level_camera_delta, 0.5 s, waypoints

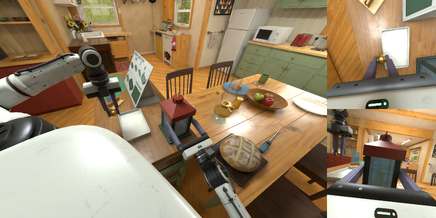R 75 390 360, -43 -17 89, 90 0 44, 112. L -248 370 394, 0 100 0, 90 0 44, 30. Base. Head 45 41. Camera 501, 0 66 75, 100 0 0

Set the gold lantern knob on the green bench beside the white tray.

R500500500500500500493 L450563496500500500470 B500500500 E500500
